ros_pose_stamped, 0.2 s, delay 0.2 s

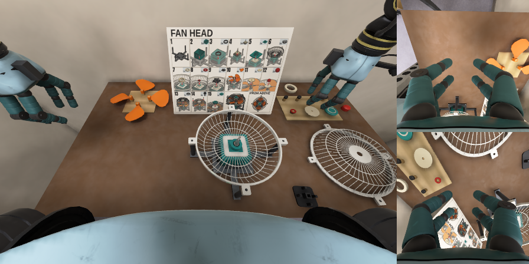R 420 -355 171, 1 0 -100, -90 44 -1, 36, tips 19 -26 131, 19 26 131, -19 26 131, -19 -26 131. L 344 348 196, 0 0 -100, 100 0 0, 36, tips 18 26 131, 19 -26 131, -19 -26 131, -19 26 131. Base. Head 0 57. Camera 121 0 445, 54 0 -84, 0 -100 0
right_pose: {position: {x: 0.4203, y: -0.3553, z: 0.1712}, orientation: {x: -0.528, y: 0.849, z: -0.004, w: 0.002}}
right_gripper: {position: 0.0358}
right_thumb: {thumb_x: 0.0185, thumb_y: -0.0259, thumb_z: 0.1312}
right_index: {index_x: 0.0186, index_y: 0.0260, index_z: 0.1308}
right_middle: {middle_x: -0.0186, middle_y: 0.0260, middle_z: 0.1309}
right_ring: {ring_x: -0.0186, ring_y: -0.0258, ring_z: 0.1309}
left_pose: {position: {x: 0.3438, y: 0.3475, z: 0.1964}, orientation: {x: -0.706, y: -0.709, z: -0.001, w: 0.002}}
left_gripper: {position: 0.0358}
left_thumb: {thumb_x: 0.0183, thumb_y: 0.0258, thumb_z: 0.1314}
left_index: {index_x: 0.0186, index_y: -0.0262, index_z: 0.1311}
left_middle: {middle_x: -0.0186, middle_y: -0.0257, middle_z: 0.1314}
left_ring: {ring_x: -0.0186, ring_y: 0.0256, ring_z: 0.1312}
base: {forward: 0.0000, left: 0.0000, turn_left: 0.000}
head: {pan: 0.001, tilt: 1.000}

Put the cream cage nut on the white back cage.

right_pose: {position: {x: 0.4208, y: -0.3551, z: 0.1710}, orientation: {x: -0.528, y: 0.849, z: -0.005, w: 0.003}}
right_index: {index_x: 0.0186, index_y: 0.0261, index_z: 0.1307}
right_middle: {middle_x: -0.0186, middle_y: 0.0261, middle_z: 0.1309}
right_ring: {ring_x: -0.0186, ring_y: -0.0260, ring_z: 0.1309}
left_pose: {position: {x: 0.3440, y: 0.3475, z: 0.1963}, orientation: {x: -0.706, y: -0.709, z: 0.000, w: 0.002}}
left_gripper: {position: 0.0359}
left_thumb: {thumb_x: 0.0183, thumb_y: 0.0260, thumb_z: 0.1314}
left_index: {index_x: 0.0186, index_y: -0.0263, index_z: 0.1311}
left_middle: {middle_x: -0.0186, middle_y: -0.0258, middle_z: 0.1314}
left_ring: {ring_x: -0.0186, ring_y: 0.0259, ring_z: 0.1312}
base: {forward: 0.0107, left: -0.0121, turn_left: 0.002}
